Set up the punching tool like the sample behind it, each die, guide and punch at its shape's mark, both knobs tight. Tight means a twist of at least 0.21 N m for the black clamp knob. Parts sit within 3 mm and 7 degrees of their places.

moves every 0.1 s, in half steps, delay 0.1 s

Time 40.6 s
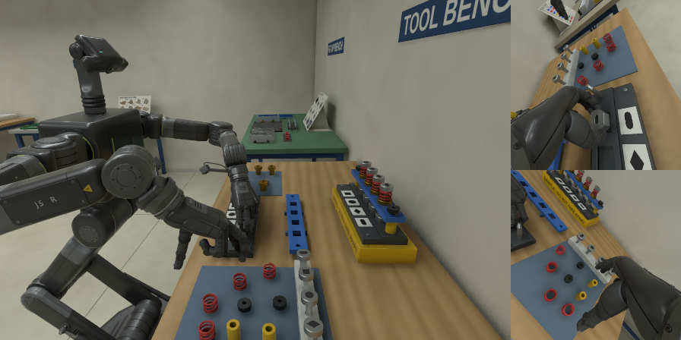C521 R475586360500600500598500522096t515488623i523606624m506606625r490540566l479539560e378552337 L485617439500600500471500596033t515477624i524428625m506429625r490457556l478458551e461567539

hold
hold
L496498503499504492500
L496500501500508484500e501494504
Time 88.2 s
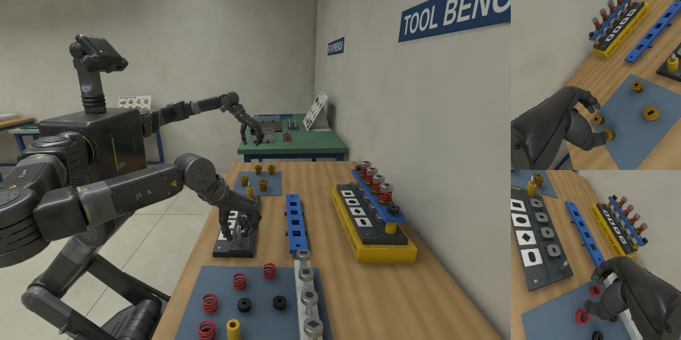C521 R485600396499600501583500555040t515519624i524574625m506574625r490540566l478539560e400556342 L492585569501600500407501537045t515483625i524423626m506423625r490460566l479461559e400552609

R496502381
R494504380
R494506382500500498500
R495508384
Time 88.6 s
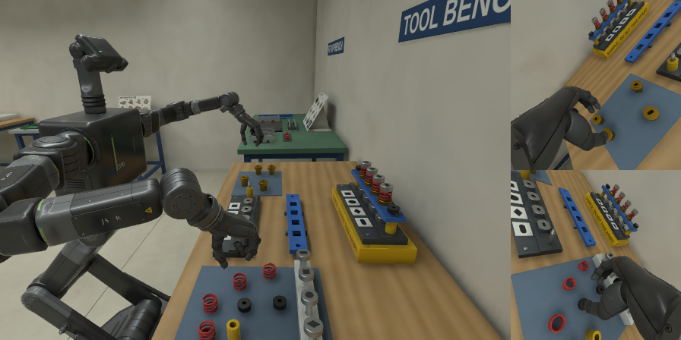C521 R484601373500600501584500555040t515519624i524574625m506574625r490540566l478539560e391556339 L492585569501600500407501537045t515483625i524423626m506423625r490460566l479461559e400552609

R496518392
R495532404498498500500 L500498500
R497546432
R497550464498500500500
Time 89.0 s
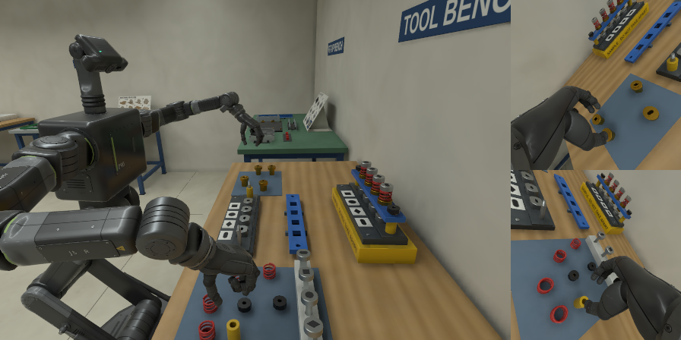C521 R483607353500600501583499556040t515519624i524574625m506574625r490540566l478539560e389557338 L492585569501600500407501537045t515483625i524423626m506423625r490460566l479461559e400552609

R499540490e500502500
R500520500
hold
hold
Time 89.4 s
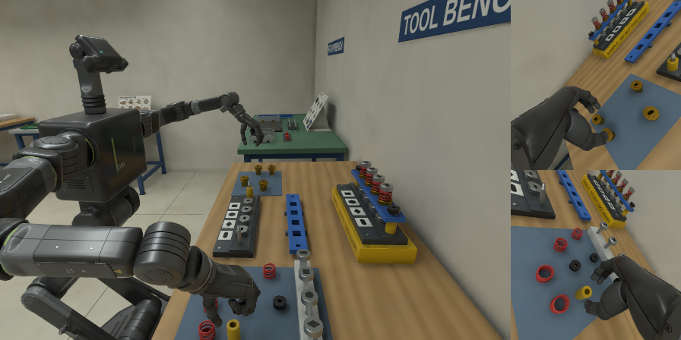C521 R483612352500600500583500555040t515519624i524574625m506574625r490540566l478539560e389557338 L492585569501600500407501537045t515483625i524423626m506423625r490460566l479461559e400552609

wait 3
R500500502
hold
hold
R500498502
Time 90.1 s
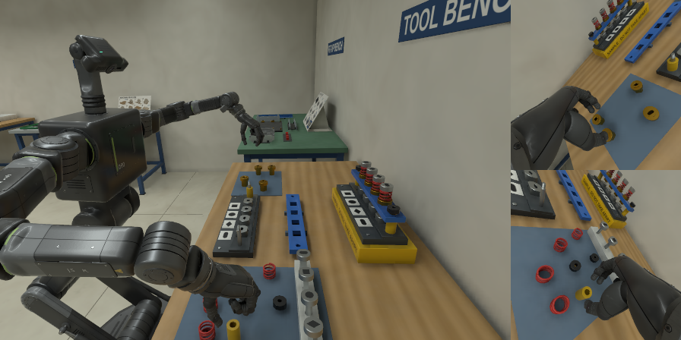C521 R484613352500600500583500555040t515519624i524574625m506574625r490540566l478539560e389557338 L492585569501600500407501537045t515483625i524423626m506423625r490460566l479461559e400552609

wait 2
R498508500
R496518501
R496528499
R498532498
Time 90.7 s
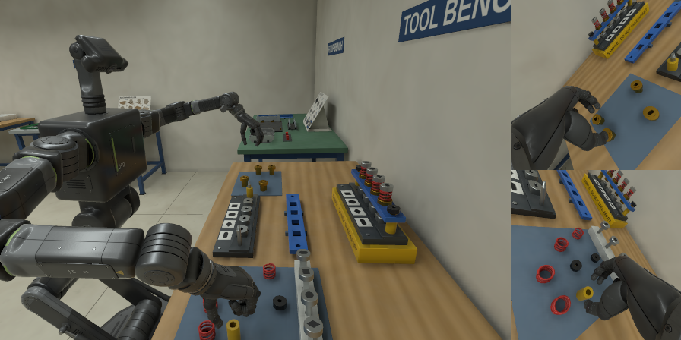C521 R483615353500600500583500555040t515519624i524574625m506574625r490540566l478539560e389558338 L492585569501600500407501537045t515483625i524423626m506423625r490460566l479461559e400552609

R500530500
R498526502
R500514502
R498508500
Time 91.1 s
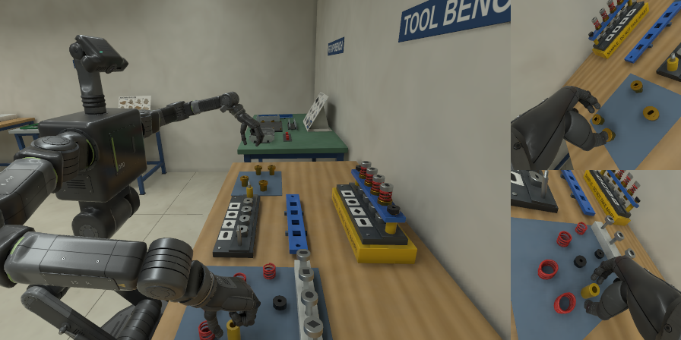C521 R483621352500600500583500555040t515519624i524574625m506574625r490540566l478539560e390560339 L492585569501600500407501537045t515483625i524423626m506423625r490460566l479461559e400552609

R500502500
hold
hold
Rt500506500i500495500m500494500
Rt500511500i500489500m500488500
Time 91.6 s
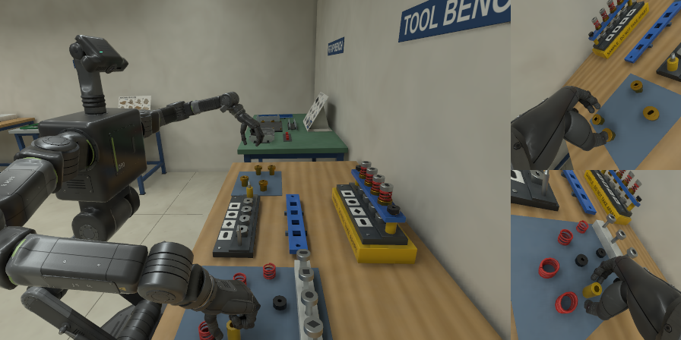C521 R483622352500600500583500555039t515520624i524574625m506574625r490540566l478539560e390560339 L492585569501600500407501537045t515483625i524423626m506423625r490460566l479461559e400552609

Rt500512500i500489500m500488500
Rt500502500i500499500m500498499l501500499
Rt500504498i500501499m500500498r500500498l501500498
Rt501509497i499499499m500497498r500500497l501500497
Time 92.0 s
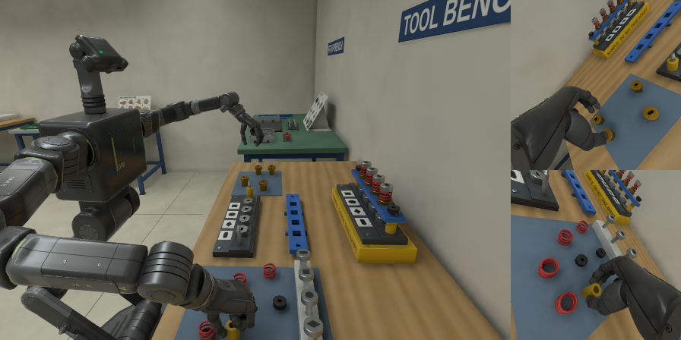C521 R483622352500600500583500555023t515528625i524566625m506566625r490540566l479539559e390560339 L492585569501600500407501537045t515483625i524423626m506423625r490460566l479461559e400552609

Ri499497499m500496498r500500497
Rt500509498i499495499m500493498r500500497l501500497
Rr500500497
R500496500t500509498r500500497l500500498
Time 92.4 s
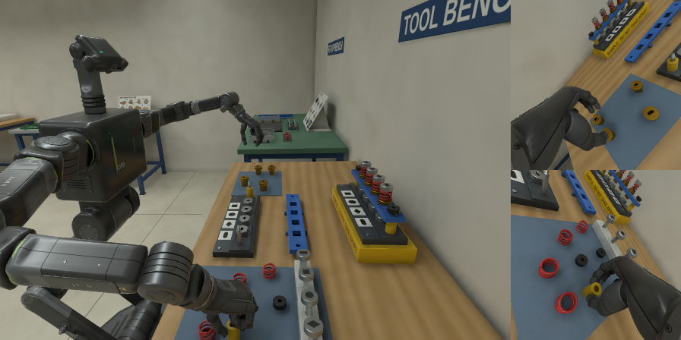C521 R483622352500600500583500555019t515530624i523564625m506565625r490540562l479539556e390560339 L492585569501600500407501537045t515483625i524423626m506423625r490460566l479461559e400552609

R500486500t500507499i500498500m500495499r500500497l500500498
R500468500t500507498l500500498
R500454500r500501498l500501498
R498450500t500509498i500496499m500494498l500501498
